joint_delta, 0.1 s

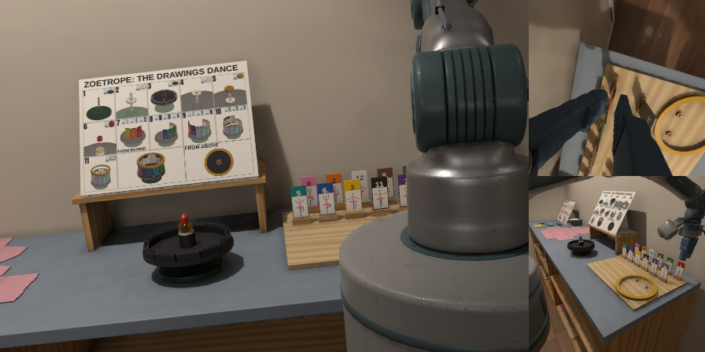R joints 12 66 47 0 67 -102, 765 -153 876, 0 0 -100, -100 -1 0, 15. Torso joints 179. Base. Camera -696 223 1213, 97 4 -23, 1 -99 -11

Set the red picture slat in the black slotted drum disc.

R497499504500498503500 B500500500
